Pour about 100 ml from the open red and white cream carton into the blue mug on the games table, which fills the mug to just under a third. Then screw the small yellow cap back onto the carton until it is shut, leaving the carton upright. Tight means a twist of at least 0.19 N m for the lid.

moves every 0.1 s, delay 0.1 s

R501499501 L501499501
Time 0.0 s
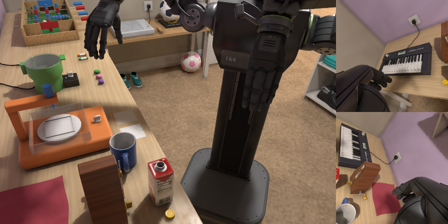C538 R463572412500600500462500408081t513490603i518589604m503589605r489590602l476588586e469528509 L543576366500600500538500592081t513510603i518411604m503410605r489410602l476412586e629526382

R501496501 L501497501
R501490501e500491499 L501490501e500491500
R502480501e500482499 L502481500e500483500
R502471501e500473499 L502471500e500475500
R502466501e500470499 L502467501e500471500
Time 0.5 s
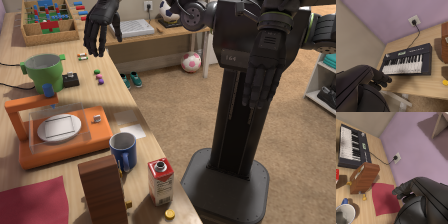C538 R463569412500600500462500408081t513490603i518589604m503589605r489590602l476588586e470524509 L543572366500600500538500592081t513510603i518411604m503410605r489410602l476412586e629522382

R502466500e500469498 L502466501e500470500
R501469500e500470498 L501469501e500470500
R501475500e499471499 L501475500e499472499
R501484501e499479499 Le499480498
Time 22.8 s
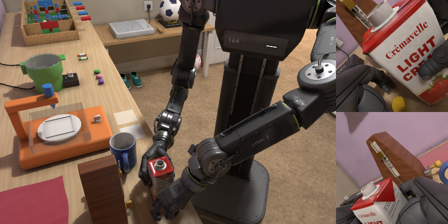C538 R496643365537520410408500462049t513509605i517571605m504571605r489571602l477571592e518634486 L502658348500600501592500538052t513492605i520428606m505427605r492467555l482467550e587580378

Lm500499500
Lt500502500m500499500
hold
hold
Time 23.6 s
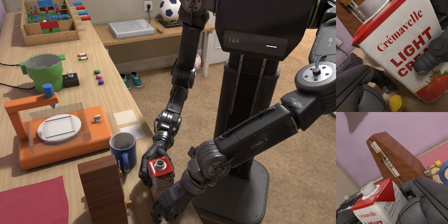C538 R496643365537520410408500462049t513509605i517571605m504571605r489571602l477571592e518634486 L502659348500600500592500538049t513492605i520430606m505430605r492467555l482467550e587580378

Lt500496500i500504500m500505500
Lt500496500i500505500m500505500
Lt500496500i500505500m500505500
Lt500496500i500505500m500505500
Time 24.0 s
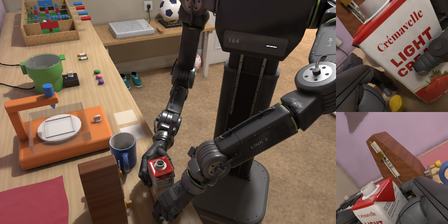C538 R496643365537520410408500462049t513509605i517571605m504571605r489571602l477571592e518634486 L502659348500600500592500538040t513488605i520435606m505436605r492467555l482467550e587580378

Lt500496500i500506500m500505500
Lt500495500i500506500m500505500
Lt500495500i500506500m500505500
Lt500495500i500506500m500505500
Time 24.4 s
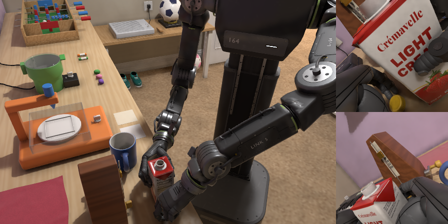C538 R496643365537520410408500462049t513509605i517571605m504571605r489571602l477571592e518634486 L502659348500600500592500538029t513483605i520442606m505442605r492467555l482467550e587580378

Lt500495500i500506500m500505500
Lt500499500i500506500m500503500
L501495501500498499500t500495499i500503499m500502499
L501486501500495499500t501487497i499505498m500505498r500499498l500500499
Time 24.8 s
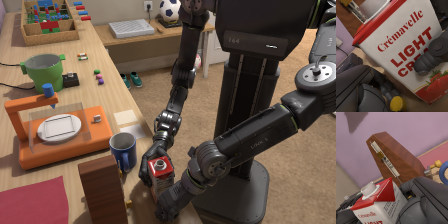C538 R496643365537520410408500462049t513509605i517571605m504571605r489571602l477571592e518634486 L502659348500600501592500538023t513482605i520447606m505446606r492467555l482467550e587580378

L501471501500490500500t501481495i499506497m500506497r500500497l501500498
L501453502500485500500t501485496i499505498m500505498
L501441501499480500500t501485496i499507498m500507497r500500498l501500498
Rt501534491l500499500 L501436501499477500500t501484496i499509498m499509497r500500498l500500498
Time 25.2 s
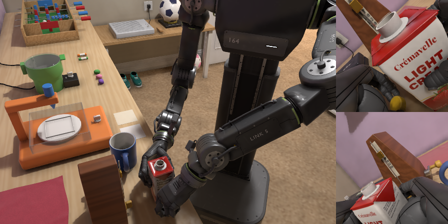C538 R496643365538520410408500462049t513509605i517571605m504571605r489571602l477571592e518634486 L502650348500600501588500548021t513479604i520446605m505445605r492467553l482467548e588570374

L500438502499475500500t501482495i499510497m499510496r500500498
L500442502500475500500t502481494r500500498l500500498
L499449505500474500500r500500498
L497457509500475500500i498509497r500500498l500499498e488471506
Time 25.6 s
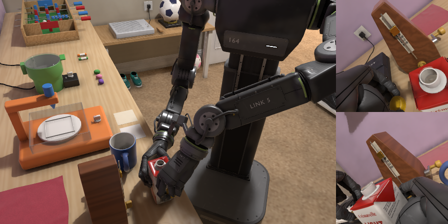C538 R496643365538520410408500462049t513509605i517571605m504571605r489571602l477571592e518634486 L502631349500600500572500569020t513479604i521447605m504446605r492467551l482467546e589559373

L495466516500475500500e484481508
Re499501499 L493476521500475499500e480492511
L491484526500475499500r500499499l500499499e478505512
L489491529500475499500e474513515
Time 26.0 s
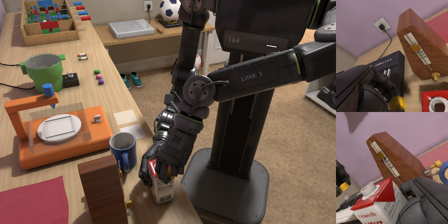C538 R496643365537520410408500462049t513509605i517571605m504571605r489571602l477571592e518634486 L500621353500600500551500586020t513479604i520447605m504446605r492467549l482466544e584554375

L489496530500476500500e474516516
L489501528500479500500e476520517
L492504522499482500500r500499499l500500499e481521515
L495508514499487500500e483516513
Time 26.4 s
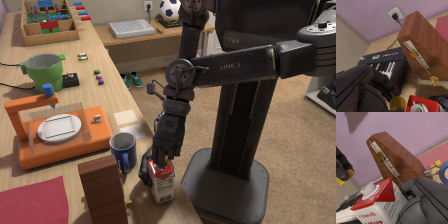C538 R496643365537520410408500462049t513509605i517571605m504571605r489571602l477571592e518634486 L497620362500600500528500596020t513478604i520447605m504446605r492466548l482465543e577559380

L498509508499491500500e490512509
L500506504500495500500
Lr499499499
hold
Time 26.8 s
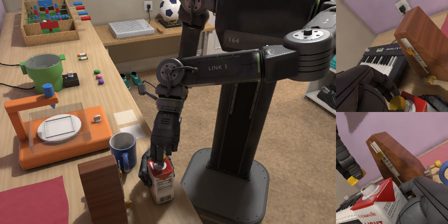C538 R496643365537520410408500462049t513509605i517571605m504571605r489571602l477571592e518634486 L495623364500600500518500598020t513478604i520447605m504446605r492465547l482465543e574562382

hold
L501499501
hold
L501500501
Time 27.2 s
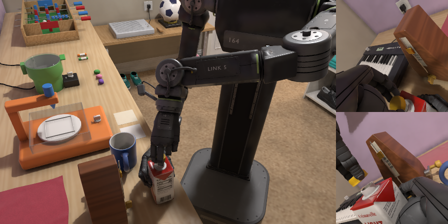C538 R496643365537520410408500462049t513509605i517571605m504571605r489571602l477571592e518634486 L495623364500600500517500598020t513478604i520447605m504446605r491464547l481465543e574562382

L501503500
L501505500
L501506500
L501506500e500510501
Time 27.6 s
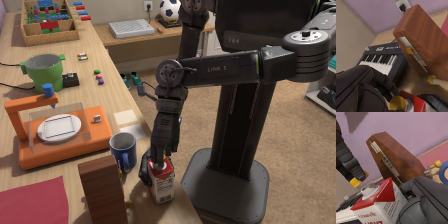C538 R496643365537520410408500462049t513509605i517571605m504571605r489571602l477571592e518634486 L495624364500600500518500598020t513478604i520447605m504446605r491464547l481465543e574563382

L501506500e500513501
L502507500e502513500
L502506500
L501506501
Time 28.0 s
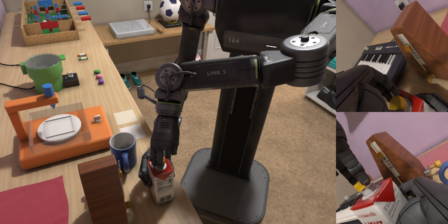C538 R496643365537520410408500462049t513509605i517571605m504571605r489571602l477571592e517635486 L495626364501600500518500598020t513478604i520447605m504446605r491464547l481465543e574567383

L501506501
L501505501
Lt500482495i498510497m501510496
hold
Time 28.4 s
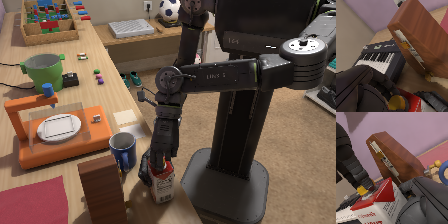C538 R496643365537520410408500462049t513509605i517571605m504571605r489571602l477571592e517635486 L495628364500600500518500598019t513478604i520447605m504446605r491464547l481465543e574568383

hold
L501502501500519500500t501478493i498512496m499511496e514506490
L500502502500537500500t503469487i497516494m499515493e529514482
L501502502500553500500t503468486
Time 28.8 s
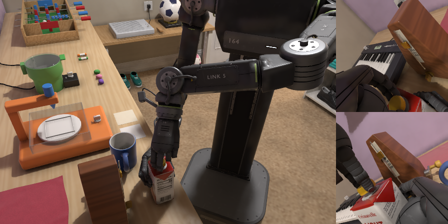C538 R496643365537520409408500462049t513509605i517571605m504571605r489571602l477571592e518634486 L495628364501600500525500597019t513479604i520447605m505446605r491464547l481465543e577569381

L502502501500559500500
L502502502501562500500i498517493
L501502502501562500500
L501501502501562501500
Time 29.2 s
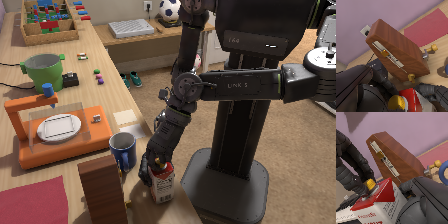C538 R496643365537520410408500462049t512509605i517571605m504571605r489571602l477571592e518634486 L495628365502600500576499564019t513478604i519447605m506446605r491464547l481465543e588571374

L501501501501562501500
L501501501501562502500
Rt504535491i500481497m500488498l500498500 L501501500501562501500
L501502501501562502500
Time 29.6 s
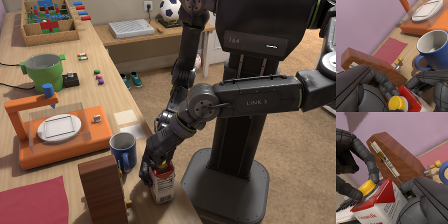C538 R496643365537520409408500462049t512509605i517571605m504571605r489571602l477571592e518634486 L496628365502600500600498504019t512478604i519448605m506446605r491464547l481465543e590574374

L501501502501560502500
L501501503501545502500
hold
L501501503501512501500
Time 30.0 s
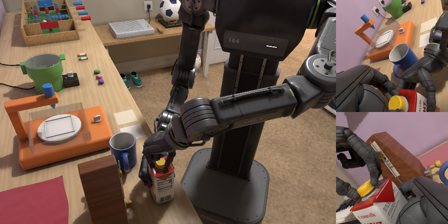C538 R496643365537520409408500462049t513509605i517571605m504571605r489571602l477570592e518634486 L496628365501600499586499449019t513478604i520448605m506446605r491464547l481465543e581576380

hold
L502501501
Lt504468486i498516494
hold
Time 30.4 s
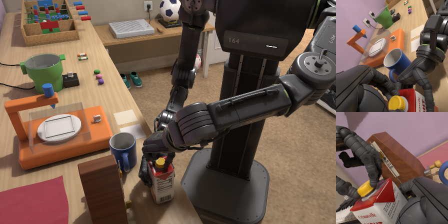C538 R496643365537520409408500462049t513509605i517571605m504571605r489571602l477570592e518634486 L496628365500600500582500443019t513478604i520448605m506446605r491464547l481465543e580576381

L501499501
hold
hold
hold
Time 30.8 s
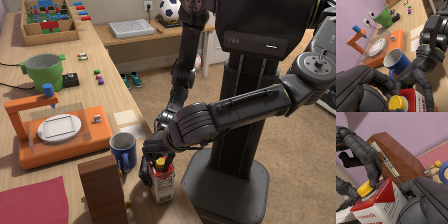C538 R496643365537520409408500462049t513509605i518571605m504571605r489571602l477570592e518634486 L496628365500600500582500443019t513478604i521448605m506446605r491464547l481465543e579576381

hold
hold
hold
hold
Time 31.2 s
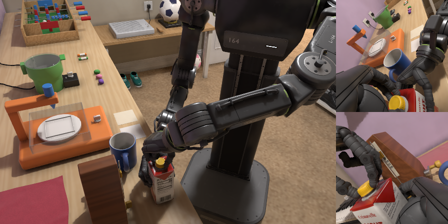C538 R496643365537520409408500462049t513509605i518571605m504571605r489571602l477570592e518634486 L496628365501600500582500443019t513478604i521448605m506446605r491464547l481465543e579576381

Lt504469488
L501500501500499500500t502485496i498508498m499508497
L501501501500497500500t500501500i500499500m500500501
L501501501500496500500m500499500
